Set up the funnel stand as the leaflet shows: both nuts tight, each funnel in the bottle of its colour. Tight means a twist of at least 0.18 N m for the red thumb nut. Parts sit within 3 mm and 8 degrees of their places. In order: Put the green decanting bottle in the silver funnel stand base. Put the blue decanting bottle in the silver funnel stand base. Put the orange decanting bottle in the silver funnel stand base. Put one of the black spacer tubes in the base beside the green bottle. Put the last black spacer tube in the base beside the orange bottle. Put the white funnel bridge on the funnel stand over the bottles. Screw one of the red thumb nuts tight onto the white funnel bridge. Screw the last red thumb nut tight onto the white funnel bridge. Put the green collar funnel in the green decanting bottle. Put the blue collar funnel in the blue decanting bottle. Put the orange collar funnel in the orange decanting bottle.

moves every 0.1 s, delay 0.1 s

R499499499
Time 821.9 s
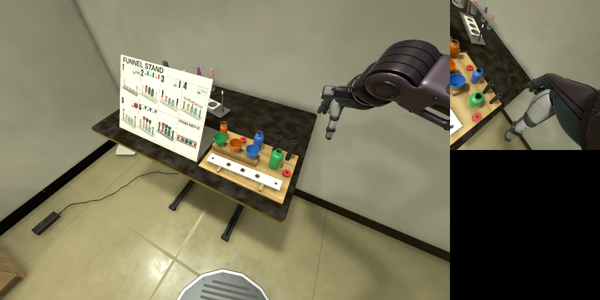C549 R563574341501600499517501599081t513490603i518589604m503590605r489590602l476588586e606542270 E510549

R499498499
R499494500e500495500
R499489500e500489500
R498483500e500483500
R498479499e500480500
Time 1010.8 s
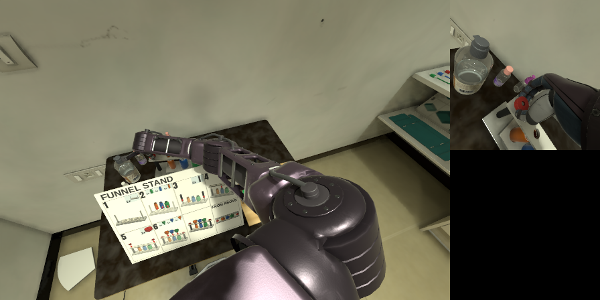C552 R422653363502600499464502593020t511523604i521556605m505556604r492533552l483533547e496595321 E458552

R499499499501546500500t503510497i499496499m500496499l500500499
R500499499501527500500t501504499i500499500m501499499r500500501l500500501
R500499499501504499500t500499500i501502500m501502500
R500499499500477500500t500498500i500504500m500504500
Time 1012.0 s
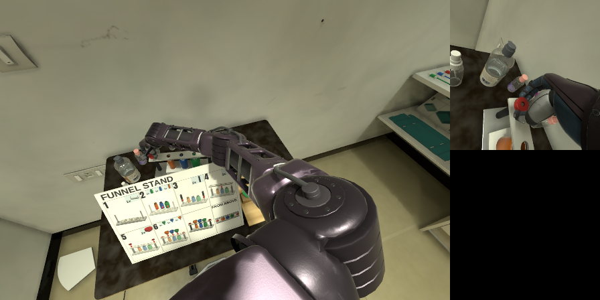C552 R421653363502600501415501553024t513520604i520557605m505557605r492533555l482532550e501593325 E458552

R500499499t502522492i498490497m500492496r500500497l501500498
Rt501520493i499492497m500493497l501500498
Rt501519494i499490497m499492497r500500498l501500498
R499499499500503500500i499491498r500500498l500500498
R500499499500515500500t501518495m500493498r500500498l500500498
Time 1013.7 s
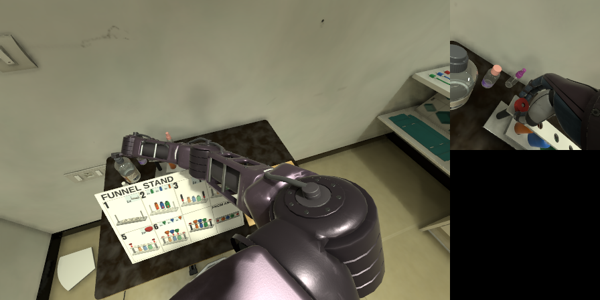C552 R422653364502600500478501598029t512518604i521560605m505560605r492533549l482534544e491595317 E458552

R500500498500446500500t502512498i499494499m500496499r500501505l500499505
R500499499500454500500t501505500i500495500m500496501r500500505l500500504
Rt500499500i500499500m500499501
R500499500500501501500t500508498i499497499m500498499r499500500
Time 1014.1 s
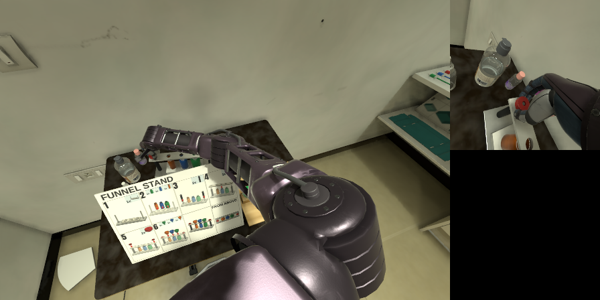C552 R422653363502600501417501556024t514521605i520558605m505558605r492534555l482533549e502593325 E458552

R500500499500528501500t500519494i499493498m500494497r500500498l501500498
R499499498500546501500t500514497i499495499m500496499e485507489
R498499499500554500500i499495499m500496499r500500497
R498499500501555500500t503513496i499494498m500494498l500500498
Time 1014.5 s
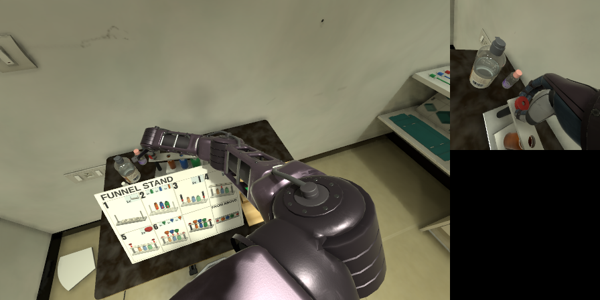C552 R422653363501600500446501584022t512523604i520557605m505558605r492533553l482533548e496595321 E458552

R499499501501555500500t504515496r500500498
R499499500501548500500t502510498i500496500m500496499
R500499499500527499500t500503499i500500501m499500500r500500501l500500501
R500499499500502499500t500499500i500503500m500502500
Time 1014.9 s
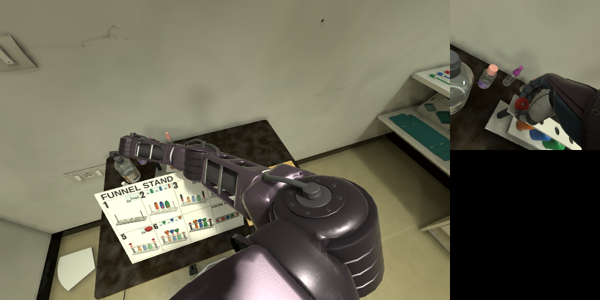C552 R422653364500600499510501599022t511522604i520556605m505557605r492533551l482533546e480591312 E458552

R500499500500474499500t501497500i500504500m500504500
R501499500500455500500t501496500i500505500m500505500e547514525
R502499499500446500500i500503500m500503500
R502500498500444500500t501501500i500496500m500496500r500500503l500500503
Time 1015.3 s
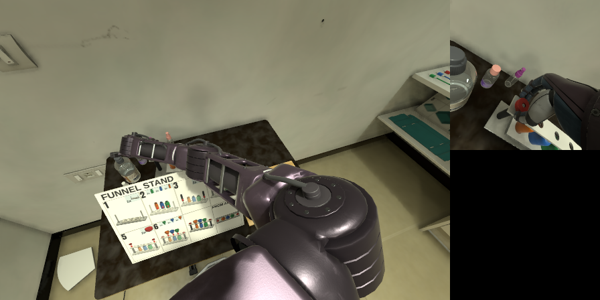C552 R422653364502600499473501596031t512518604i520561605m505562605r492533553l482533547e494595319 E458552

R500499498500445501500t501501500i500496500m500496500
R499499499500451501500i500496500m500496500
R500498500500471501500t500502500i500499500m500501500
R500498500500496501500t501509498i500497499m500498499r500501499l500500499
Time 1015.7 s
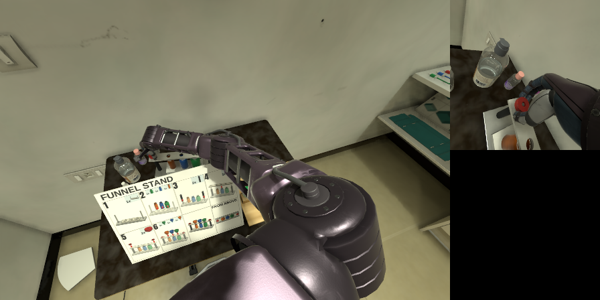C552 R421653363502600501421501561026t512519604i520557605m505558605r492533555l482533550e501594324 E458552

R500499499500523500500t502517496i499493498m500494498r500500498l500500498
R500499498500543500500t502520494i499491497m500491497r500500497l501500498e487507489
R499499499500554500500t502520494l501500498
R499499500501556500500t503520493i498490497m500492497r500500498l501500498
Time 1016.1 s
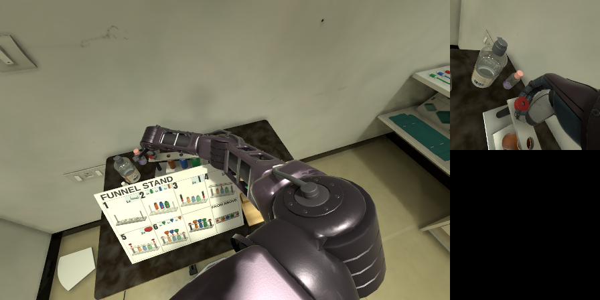C552 R422653363502600500435501576021t512523604i520556605m505556604r492534554l482533549e500595323 E458552

R499499500501554500500t504521493i498489497r500500498l500500498
R499499500501549500500t504517495i499492498m500494498
R499499499501533500500t502507498i500497499m500497499r499500500l501500500
R500498499501512499500t501500500i500501500m500501500r500500501l500500501
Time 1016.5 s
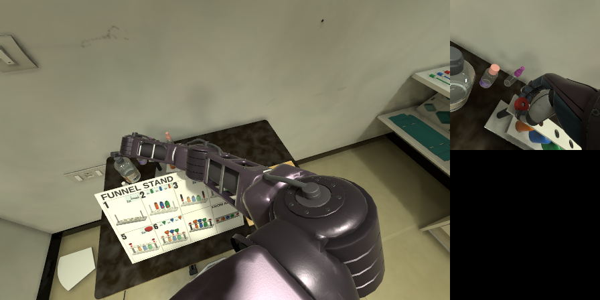C552 R422653364501600499508501600020t511522604i520555605m505556604r492533551l482533546e480592312 E458552

R500499499501484499500t501498500i500504500m500503500
R500499500500461500500t501496500i500505500m500504500e542514523
R501499499500449500500i500504500
R502500499500445500500t501501500i499498500m500499501r500500504l500500503
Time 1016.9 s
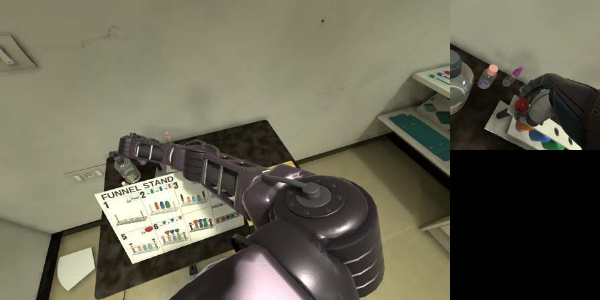C552 R422653364501600500489501599027t511519604i521558605m505559604r492533552l482533547e488594316 E458552

R501500498500446500500t501501500i499497500m500497501
R500499498499447500500t501500501i500497501
R499498499500460501500t501503500i500501500m499500500
Rt501511498i499497499m500497499r500501498l500500499
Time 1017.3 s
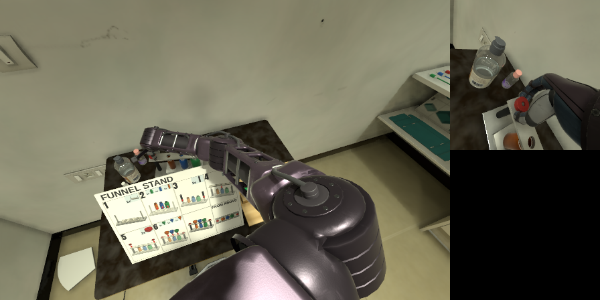C552 R422653363503600500425502566027t512519604i520558605m505558605r492533556l482533550e500594323 E458552

R500499499500494501500t502520495i499492498m500492497r500500497l500500498
R500499499t502524492i499490497m500490496l501500498
Ri499490497r500500498l501500498
Rt502521493r500500498l501500498
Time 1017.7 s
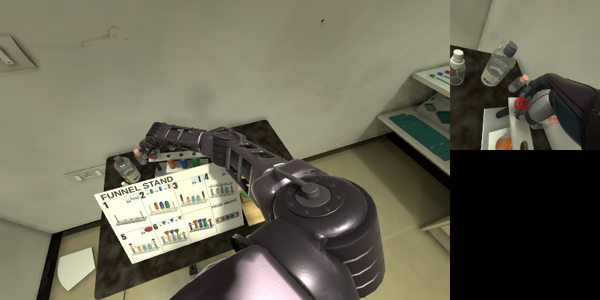C552 R422653363501600501415501552020t513523604i520556605m505556604r492533553l482533548e502593325 E458552

R499498500500501500500t501519494i499491498m500492498r500500498l500500498
R499499499500503500500t501517495i499492498m500493498r500500498l500500498
R499499499500509500500t501515495i499493498m500494498r499500498l500500498e500499501
R499499498500526500500t501513496i499495499m499495498r499500498
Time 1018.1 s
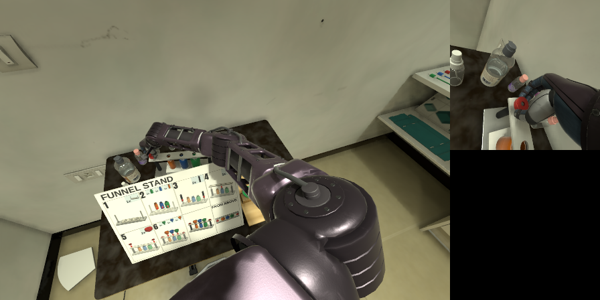C552 R422653363501600501416501554021t513522604i520556605m506555605r492533551l482533546e502593325 E458552

R499499499500543500500t501511497i499496499m500496499r500501498l500500498
R499499499501553500500t501510498m500497499l500501498
R499499499501555500500t502510498i499497499r500501499
R499499499501554500500r500501499
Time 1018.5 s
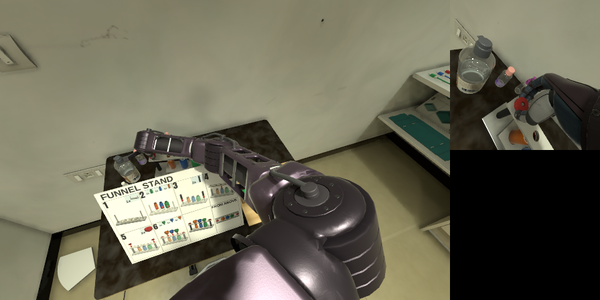C552 R422653364501600499467501595022t511522604i520556605m505556605r492534548l482534543e493595319 E458552

R499499500501550499500t503508498i500498500m500497499
R500499499501532499500t501504499i500499500m500499500
R500498498501511499500t501500500i500501500m500501500r500499501
R500499499500484500500t500497500i500503500m500503500
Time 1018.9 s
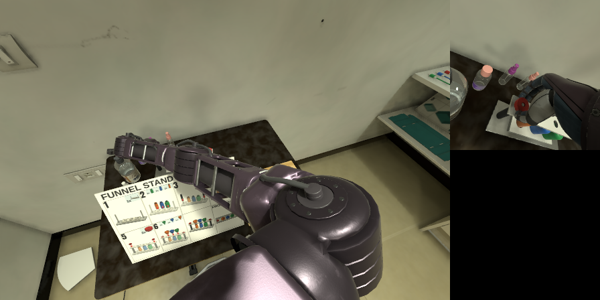C552 R422653364501600499513501599023t511521604i520556605m505556605r492535548l482534543e480591312 E458552

R501499499500462500500t501495500i500505500m500504500e542513523
R502500499500449500500i500504500m500504500
R502500498500445500500t502505500i500498500m500497500r500500506l500499505
R501501498499445500500t502507499i500498500m500497499r500500507l500499507
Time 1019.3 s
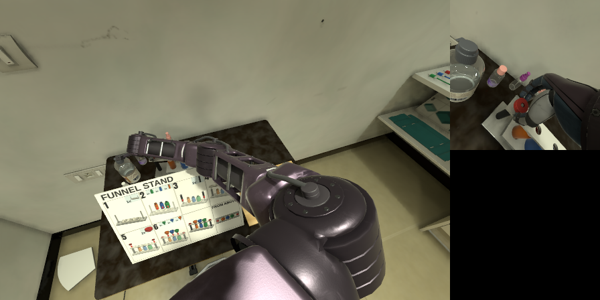C552 R422653364502600500463501593031t511517604i520560605m505561605r492534549l482534543e492595318 E458552

R500500498499446500500t501503500i500499500m500498500l500499506
R500499500500463501500t500504499i500499500m500499500
R500498501501485501500t500513497i499495499m500494498r499500498l500500499
R500499499500513501500t501522493i499491498m499490497l501500498
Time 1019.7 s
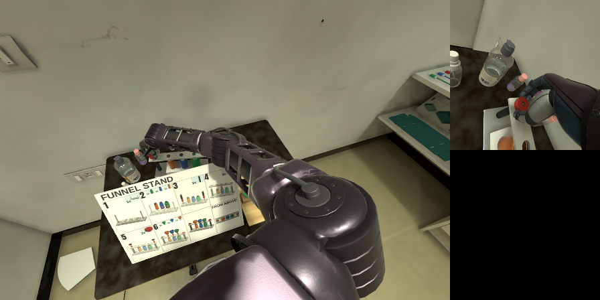C552 R422653363502600501417501555024t513521604i520558605m505557605r492534555l482533550e501593324 E458552

R500499499500536500500t501523493i499491498m499491497
R499499499500551500500i499490498m500491497r500500498l501500498e479507486
R499499500500556500500t502519494r500500498
R499499500501556500500t502517495i499492498m500492498r500500498l500500498
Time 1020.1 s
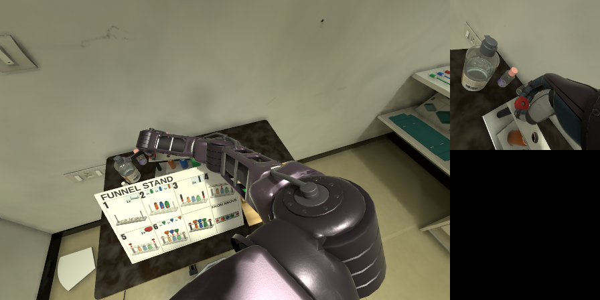C552 R422653363501600499461502592020t512523604i520556605m505556604r491534552l482533547e495595320 E458552

R499499500501553500500t502514495i499495498m500494498r500500498l500500498
R499499499501540499500t501508498i499497499m500497499r500500499l500500499
Rt500501500i500501500m500501500r500500501l500500501
R500499499501493500500t501499500i500503500m500502500
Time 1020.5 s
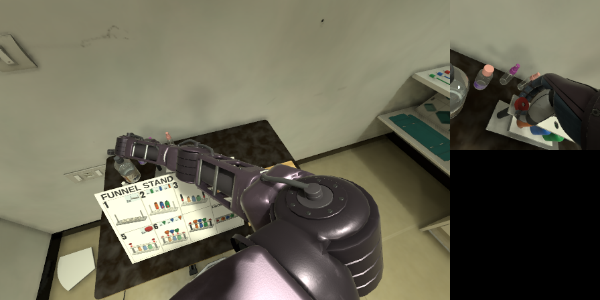C552 R422653364501600499512501599022t511522604i520556605m505556605r492533551l482533546e481592313 E458552

R501499499500468500500t501497500i500504500m500504500
R502500499500452500500t502495500i500505501m500505500r500500501l501500501e549513526
R502500499500446500500t501495500m500505500r500500502l500500501
R501500498500445500500t501504500i500499500m500499500r500500503l500500503
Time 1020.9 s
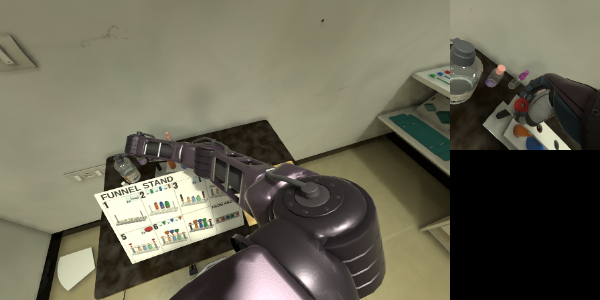C552 R422653363502600500459501591032t512517604i520561606m505562605r492533553l482533547e495595320 E458552

R500499498500445500500t501513498i499495499m500493499r500501501l500500501
R500498499500456501500t500506500i500494500m500496500r500500502l500500502
Rt500499500m500496500
R499498500500504501500t499508498i500497499m500498499r500500501l501500500
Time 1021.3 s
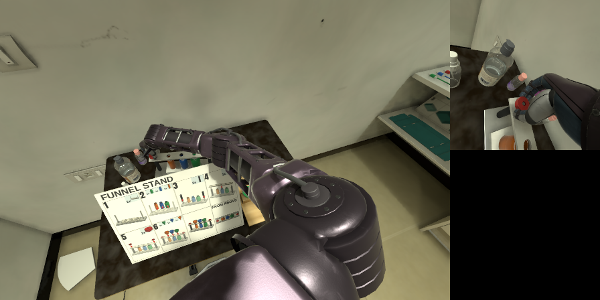C552 R422653363501600501416501555024t514521605i520557606m505558605r492533555l482533550e502593325 E458552

R500500499500530500500t500518495i499494498m500494498r500500498l501500498
R500500498500548500500t501522493i499493497m500494497e483508487
R499499499500555500500t503519494i499493498r500500497l501500498
R498499500501555500500i499491498m499492498l501500498
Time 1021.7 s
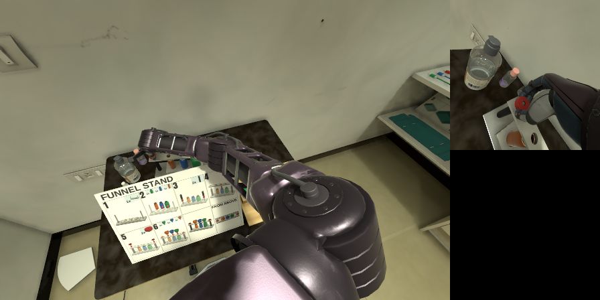C552 R422653363501600499455501589021t512524604i520557605m506557604r492533553l483533548e496595321 E458552

R499499500501553500500r500500498
R499498500501546500500t502513497i499494499m500495499l500500499
R500499499501527499500t501504499i500499499m501499499r500500501l500500501
R500499500501504499500t500499500i500502500m501502500
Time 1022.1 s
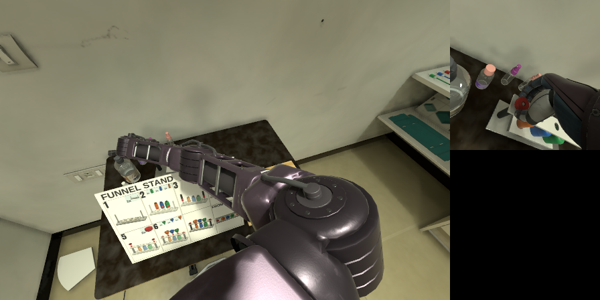C552 R422653364501600499513501599022t512522604i520557605m505557605r492533552l482533547e480591312 E458552

R500499500500477500500t500497500i500504500m500504500
R501499500500457500500t500497500i500505500m500504500e546514525
R502499499500446500500i500503500
R501500499500444500500t501501500i499496500m500496500r500500503l500500503
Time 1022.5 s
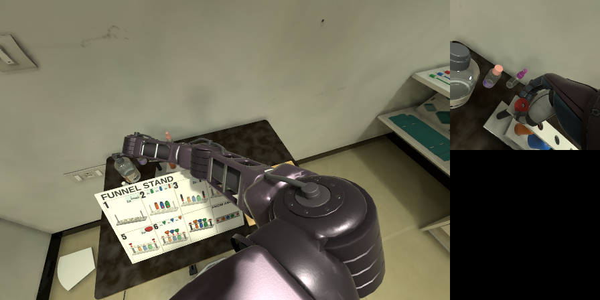C552 R422653364502600500466501594030t512519604i521562605m505561605r492533553l482533548e493595319 E458552

R500499498500445500500t501501500i499496500m500496500
R500499498500450500500i500496500m500496500l500500502
R500498499500467501500t501503500i500499500m500501500
Rt501512497i500496499m500496499r500501498l500500499
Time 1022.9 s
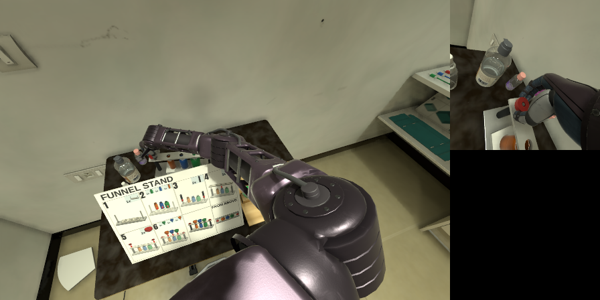C552 R422653363502600501418501558025t513519604i520557605m505558605r492533556l482533550e501594324 E458552

R500499499t502521494i499492498m499493497r500500497l500500498
Rt502523492i499490497m499491497
R500499500500500500500t502521493r500500498l501500498
Ri498490497m500492497r500500498l501500498
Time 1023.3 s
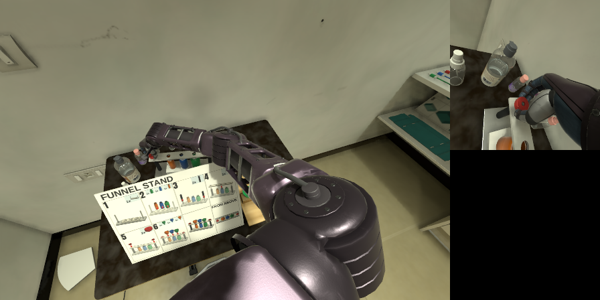C552 R422653363501600501415501552020t513523604i520556605m505556604r492533553l482533548e502593325 E458552

Rt502519494i498491498m500492498r500500498
R499499500500501500500t502517495i498492498m500494498r500500498l500500498
R500499500500503500500t501515496i499493499r500500498l500500498
R500499500500515500500t501513497i499495499m500496499r500500498
R500499499500534500500t501512497m501497499r500501498l500500498
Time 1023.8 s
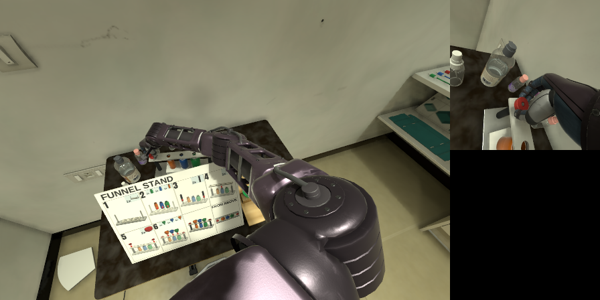C552 R422653363501600501417501555021t513522604i520556605m505556604r492533550l482533545e502593325 E458552

R499499499500549500500t501510498i499496499l500501498e481507486
R499499500501555500500t500508498i500497499m500498499
R499499500501555500500t501508498i500496499r499501499
R499500499501553499500i500497499l500501500
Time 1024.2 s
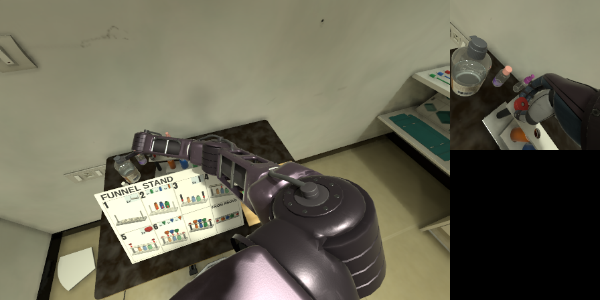C552 R422653364501600499467501594022t512521604i520556605m505556604r492534548l482534543e495595320 E458552

R499500499501543499500t501505499i499498500m500499500
R500499498501523499500t501502500i500501500m501500500r501500500l500499500
R500499499500498500500t501499500i500502500m500502500r501499501l500499500
R501500499500472500500t501496500i500504500m500503500e533513518
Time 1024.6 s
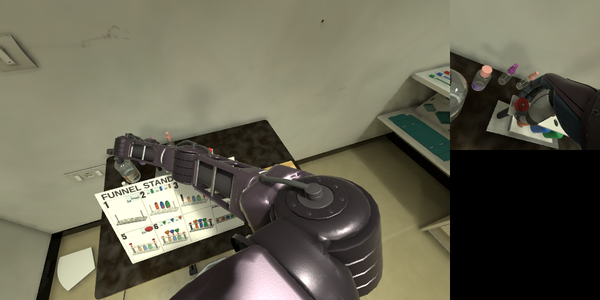C552 R422653364501600499510501599025t511520605i520557605m506558605r492535548l482534543e481592312 E458552

R501500499500454500500t501495500i500505500m500505500
R502500498500446499500m500503500
R501499499500444500500t501503500i500499500m500500501r499500507l501499507
R500499498500445500500t501511498i500495499m500495499r499500506l501499506
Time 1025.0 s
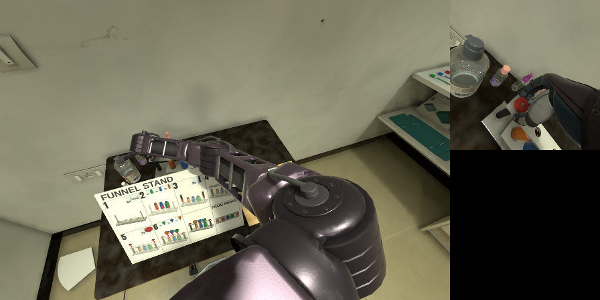C552 R422653363502600500454501589033t512516605i520562605m505561605r492534549l482533544e494596319 E458552

R500499498500453501500t501506500i500495500m500496500r499500505l500500505
R500498499500473501500t500501500i500501500m500499500r500500502
R500498500500498501500t500508498i499497499m500497499r500500499l500501500e502496504
R500499499499525500500t501518494i499493498m500493497r500500497l500500498
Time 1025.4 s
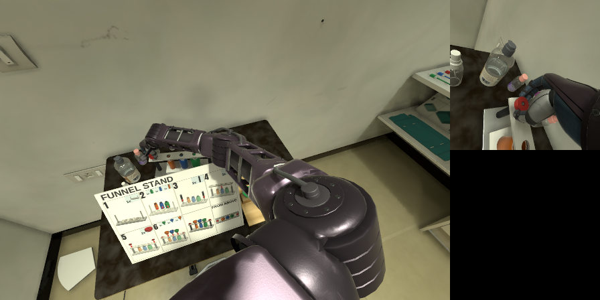C552 R422653363502600501418501557024t513521604i520558605m505558605r492534555l482533550e502593325 E458552

R500499499500544500500t502522493i499490498m499491497l501500498
R499499499500554500500m499491497r500500498l501500498
R499498500501556500500t502521493i499490498m499489497r500500498l501500498
R499499500501554500500t502520493m500490497r500500498
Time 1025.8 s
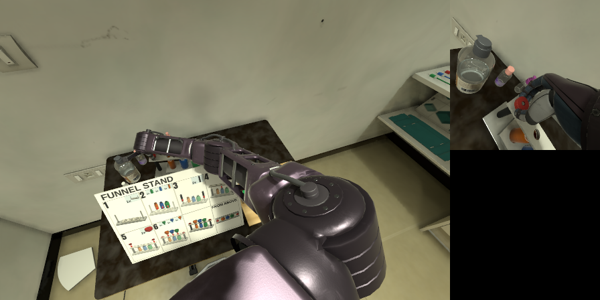C552 R422653363502600499461502592021t513523604i520556605m505557604r492534552l482533547e497596321 E458552

R499499500501549500500t502515496i499494499m500494498
R500499499501530499500t501506499i499499500m500498500r500500501
R500499499501507499500t501500500i500502500m500502500l500500501
R501499500500479499500t501498500i500504500m500504500
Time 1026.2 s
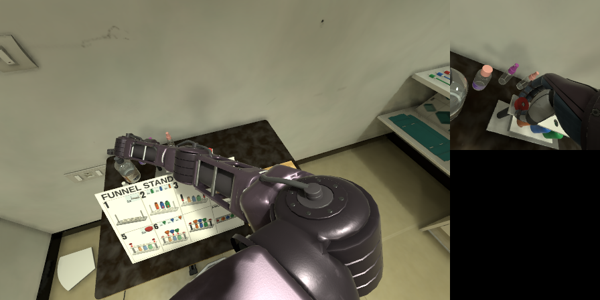C552 R422653364501600499513501599022t511522604i520556605m505557605r492534551l483533546e480592312 E458552

R501500500500458500500t501497500i500505500m500505500e546515525
R502500499500447500500m500503500
R502500499500444500500t500501500i500496500m501496500r500500503l500500503
R500499498499445500500t500501500i500495500m501496500
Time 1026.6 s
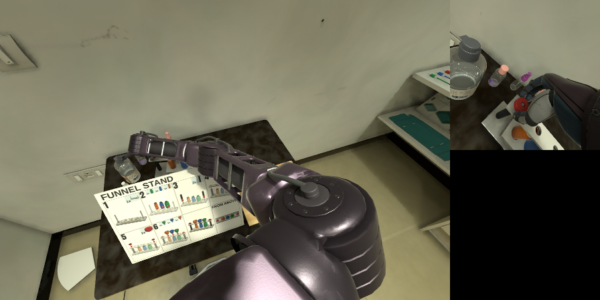C552 R422653364502600500459501591030t513519604i520561605m505561605r492534552l482533547e493595319 E458552

R499499498499448500500m500496500
R499498499500467501500t500506499m500499500
R500498500500490502500t501514497i499495499m500496499r500501499l500500498
R500499498500518501500t501519494i499493497m500493497r500500497
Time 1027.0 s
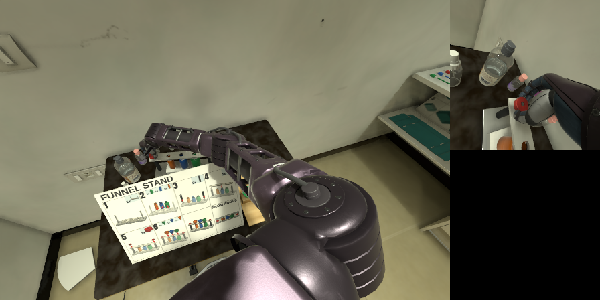C552 R422653363501600501417501556023t513521604i520556605m505557605r492534555l482533550e502593325 E458552

R500500499500540500500t501519494i499492497l501500498
R499499499500552500500t501517495m500493497r500500498l501501498e476506484
R499499499501555500500t503517495i498491498m500492497r500500498
R499499500501554500500r500500498l500500498
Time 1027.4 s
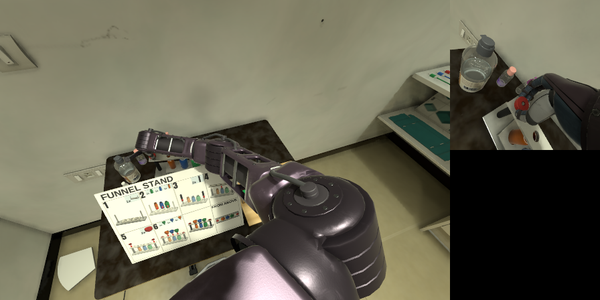C552 R422653363501600499456501590021t511523604i520556604m506556604r492534552l483534547e497596321 E458552

R500499500501552500500t503515496i499493499m499494498l500500499
R500499499501537499500t501507498i500497499m500497499
R500499498501515499500t500501500i500501500m500501500r500500501l500500501
R500499499500487499500t500498500i500503500m501503500
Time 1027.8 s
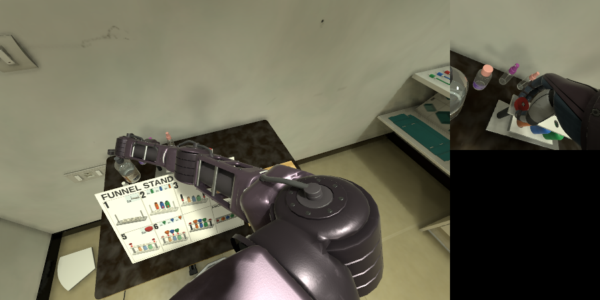C552 R422653364501600499513501599022t510522604i520556605m505557605r492534551l482534546e480591312 E458552

R501499500500463500500t501496500i500505500m500504500e541515522
R501499500500449500500m500504500
R502500499500444500500t502501500i500499500m500499501r500500504l500499503
R501500498500445500500t502505500i499498500m500499500
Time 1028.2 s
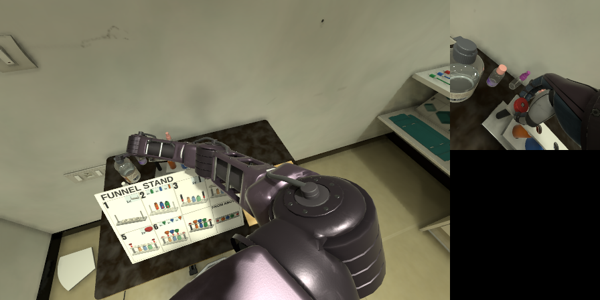C552 R422653364502600500464501593030t511518604i520560605m506561605r492534552l482533547e491595318 E458552

R500500498500446500500t502513498i499495499m500495499r500500501l500500501
R500498499500459501500t500503500i500499500m500499500r500500501l500500501e512488516
R500498500500479501500t500509498i500495499m499495499r500500499l500500499
Rt500518494i499491498m499492497r500500498l501500498
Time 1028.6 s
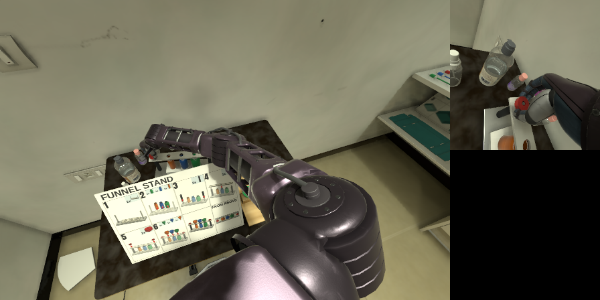C552 R422653363502600501415501553023t514522604i520558605m505558605r492534555l482533549e502592325 E458552

Rt500521492i499490497m500491496
Rt500521493i499490498m500491497r500500498l501501498
Rt500519494r500500498l500500498
R499498500500502501500i498491498m500492498r500500498l500500498
R499499499500508500500t499516495i498492498m500494498r500500498l500500498
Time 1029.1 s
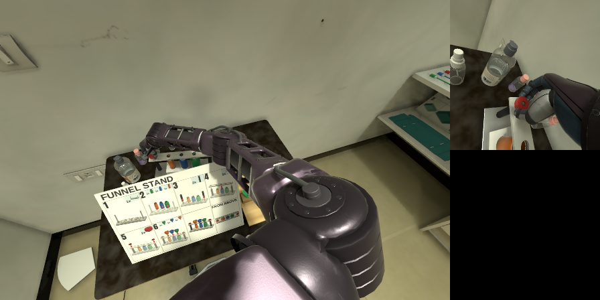C552 R422653363502600501415501553020t514523604i520556605m505556604r492534551l482533546e502592325 E458552

R500499499500526500500t499513496i499494498m500496498r500500498
R499499499500544500500t499511497i499496499m500497499r500500498l500501498
R499499499500553500500t500509498r500501498
R500499499501555500500t500508498i499497499m500497499
